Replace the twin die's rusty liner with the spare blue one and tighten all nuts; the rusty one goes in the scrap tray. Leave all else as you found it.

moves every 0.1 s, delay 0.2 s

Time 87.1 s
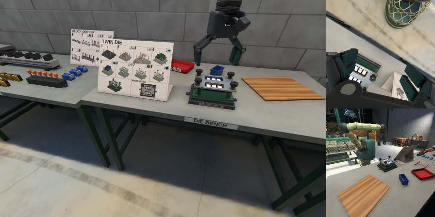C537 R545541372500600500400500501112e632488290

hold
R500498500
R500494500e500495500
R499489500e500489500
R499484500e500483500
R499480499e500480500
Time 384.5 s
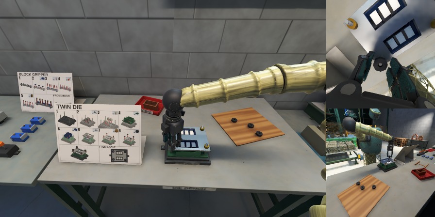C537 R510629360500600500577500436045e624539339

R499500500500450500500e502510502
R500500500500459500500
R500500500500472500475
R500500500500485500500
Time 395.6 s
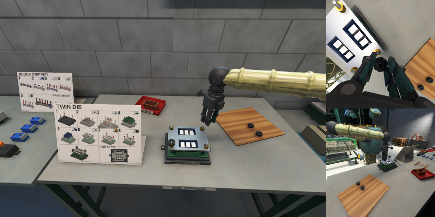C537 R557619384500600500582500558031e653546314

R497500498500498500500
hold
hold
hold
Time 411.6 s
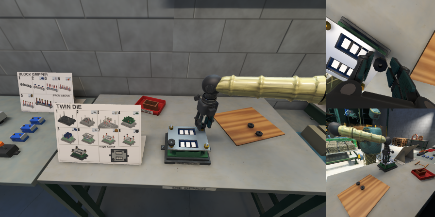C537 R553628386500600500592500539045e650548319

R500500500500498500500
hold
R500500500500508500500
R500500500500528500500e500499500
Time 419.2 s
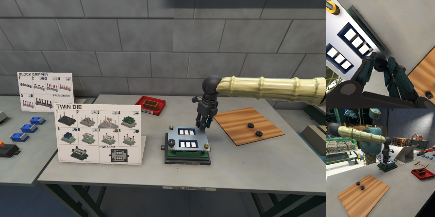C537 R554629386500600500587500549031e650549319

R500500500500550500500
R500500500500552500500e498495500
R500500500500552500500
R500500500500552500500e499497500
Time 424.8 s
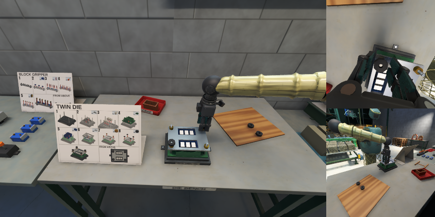C537 R554629386500600500519500402045e648543319

R499499500500448500500
R500500500500448500500e502506500
R500500500500448500500
R500500499500448500500e502507500
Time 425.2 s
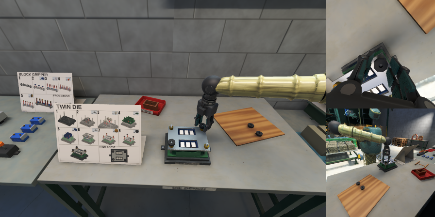C537 R554629387500600500576500435045e649545319

R499499500500449500500
R499500500500449500500e502506500
R499500500500450500500
R500500499500461500500e501505500
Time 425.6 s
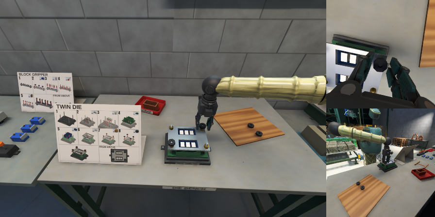C537 R554629386500600500599500516045e650547319

R500499499500474500475
R500500500500487500500
R499500500500496500500
hold
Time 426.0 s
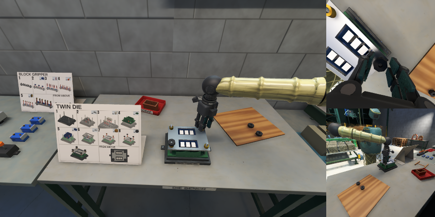C537 R554629386500600500588500548031e650549319

R500500500500503500500
R500500500500519500500e500500500
R500500500500539500500
R500500500500550500500e499496500
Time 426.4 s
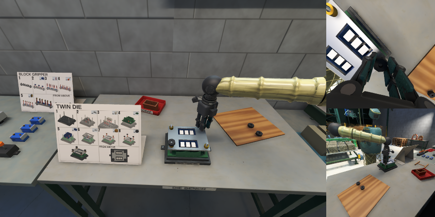C537 R554629386500600500593500537031e650549319

R500500500500552500500
R500500500500552500500e499497500
R500500500500552500500
R500500500500552500500e498495500
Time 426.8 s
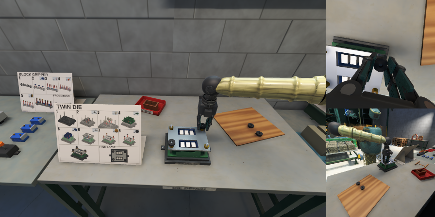C537 R554629386500600500593500464031e650547319

R500500500500552500500
R500500500500551500500e498495500
R500500500500551500500
R500500500500552500500e498495500
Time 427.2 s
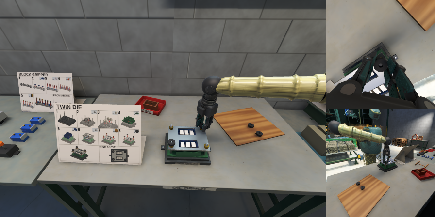C537 R554629386500600500533500406031e649544319

R500500500500552500500
R500500500500552500500e498495500
R500500500500552500500
R500500500500552500500e497493500
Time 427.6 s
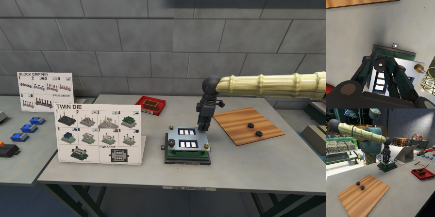C537 R554629386500600500466500406031e648541319

R500500500500551500500e497493500
R500500500500551500500e498495500
R500500500500552500500
R500500500500552500500e497493500
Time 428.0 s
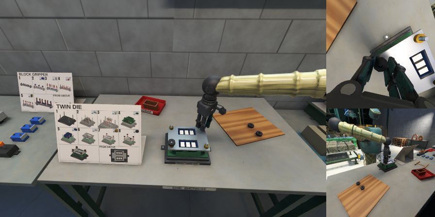C537 R553629386500600500407500464031e647539319

R500500500500552499500
R500500500500553499500e496492500
R500500500500552499500
R500500500500543500500e497494500
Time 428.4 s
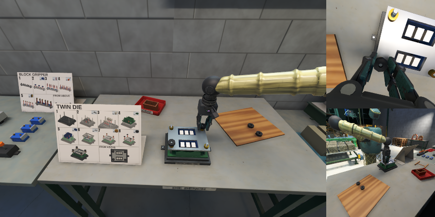C537 R554629386500600500408500539030e646535319

R500500500500531500500
R500500500500519500500
hold
hold
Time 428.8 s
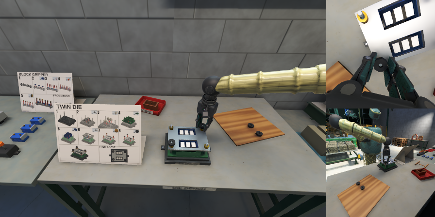C537 R553629386500600500427500568031e645533319

R500500500500503499517
hold
hold
hold
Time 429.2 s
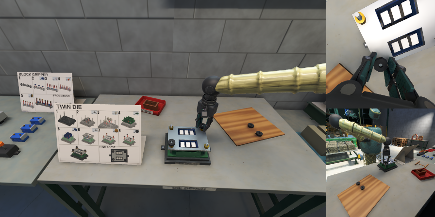C537 R554630386500600500428500570048e644532319

R500498500
R500493500
R500485500e503498496
R503478500500496500500
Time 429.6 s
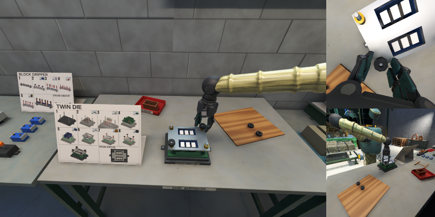C537 R554628386500600500429500570048e644532318

R510476501500491500500
R522484502500482500500
R534494503500472500500e522513480
R543502504499465500500e526520478
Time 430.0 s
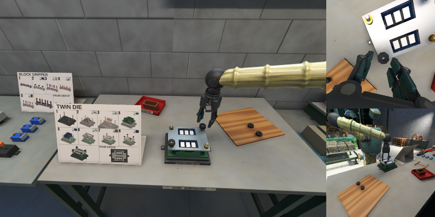C537 R561620387500600500416500555048e648531313

R548506505499461500500e526520476
R547508505500459500503e524520476
R546511504500458500500e522521477
R546514505500459499500e519521480
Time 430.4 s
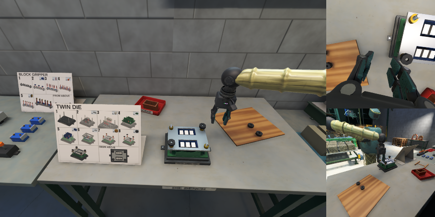C537 R581622388499600500400499499051e659540303

R547516505500459499500e517521481
R547516505501459499500
R546515504501459500500
R545516504500459500500
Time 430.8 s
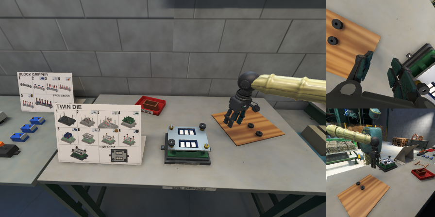C537 R601629390500600500419500442051e667548294

R545516505500459499500e511516484
R546516505500459499500e510516485
R547516504501459499500e509514485
R546516504501458499500e508512486
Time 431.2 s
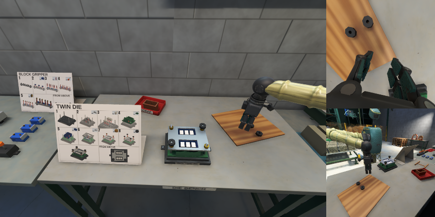C538 R619635392499600500460499408051e671555286

R545515504500459500500e506510489
R538512504500465500500e504508493
R529510503501474499500e503507495
R518506502501483499500e502504496
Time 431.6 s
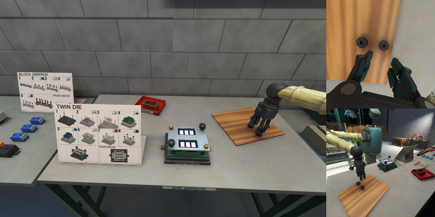C538 R640643393499600500521500402051e674560281

R509502501500490499500e501503498
R504500501500495499500e501502498
R502500501500497500500e500500500
hold
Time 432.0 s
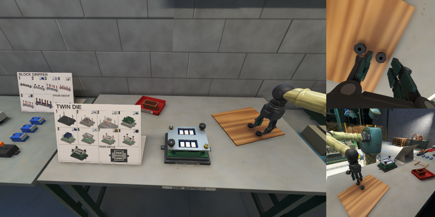C537 R644644393500600500534500406051e675561280

hold
hold
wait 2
R499504499
R499510499500500500497
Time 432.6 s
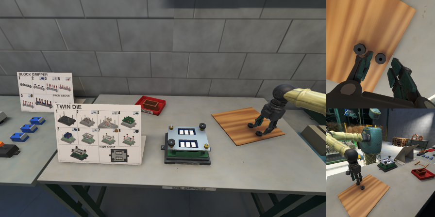C537 R644644394500600500535500406051e675561281

R499517499
R499522500
R499519500
R499512500
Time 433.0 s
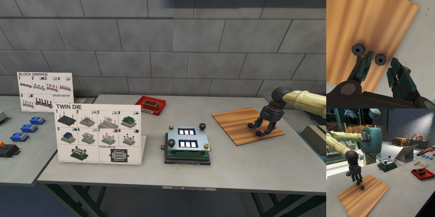C537 R644651393500600500535500406048e674562282

R499505500501501500500
hold
hold
R500499499500500500472
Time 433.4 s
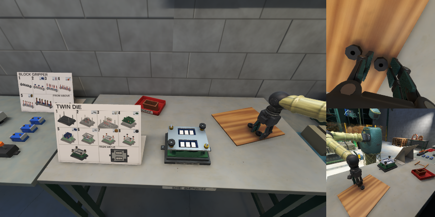C537 R644655394500600500535500406048e674563283

hold
hold
hold
hold
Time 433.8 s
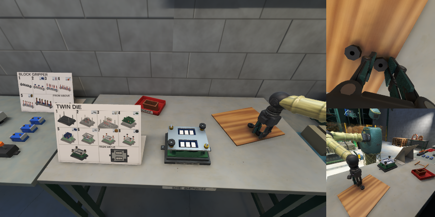C537 R644655393499600500535500406031e674563282

R499499500
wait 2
R499492500
R498483500
R495474499500498499500
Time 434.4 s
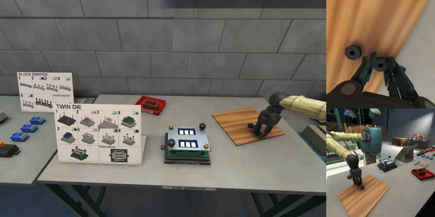C538 R644653393499600500535500406031e674562282

R488469499500494499500e501496496
R474471498500488500500
R461478497499482500500
R451481497499478500500
